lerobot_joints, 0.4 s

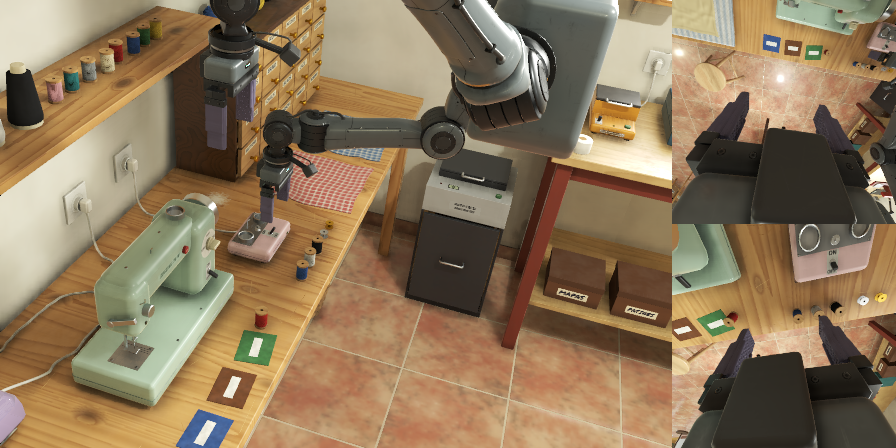R joints 16 -4 -14 74 -2 -90 17, 509 -118 982, 0 0 -100, 0 -100 0, 94. L joints -27 139 32 116 -65 35 149, 436 309 1412, 0 0 -100, 0 -100 0, 94. Torso joints 696. Base. Camera 21 1239 1940, 20 -80 -57, -95 -30 9
{"right_j1.pos": 15.8, "right_j2.pos": -4.2, "right_j3.pos": -14.5, "right_j4.pos": 73.6, "right_j5.pos": -1.6, "right_j6.pos": -89.9, "right_j7.pos": 16.6, "right_grip.pos": 100, "left_j1.pos": -26.7, "left_j2.pos": 138.9, "left_j3.pos": 32.3, "left_j4.pos": 115.5, "left_j5.pos": -64.6, "left_j6.pos": 35.4, "left_j7.pos": 149.0, "left_grip.pos": 100, "t1.pos": 696.3, "forward.pos": 0.0, "left.pos": 0.0, "turn_left.pos": 0.0}

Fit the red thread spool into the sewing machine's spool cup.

{"right_j1.pos": 11.6, "right_j2.pos": -2.7, "right_j3.pos": -12.9, "right_j4.pos": 79.4, "right_j5.pos": -2.3, "right_j6.pos": -91.3, "right_j7.pos": 15.4, "right_grip.pos": 100, "left_j1.pos": -26.7, "left_j2.pos": 138.9, "left_j3.pos": 32.4, "left_j4.pos": 115.5, "left_j5.pos": -64.6, "left_j6.pos": 35.4, "left_j7.pos": 149.1, "left_grip.pos": 100, "t1.pos": 696.3, "forward.pos": 19.9, "left.pos": 19.4, "turn_left.pos": 0.1}
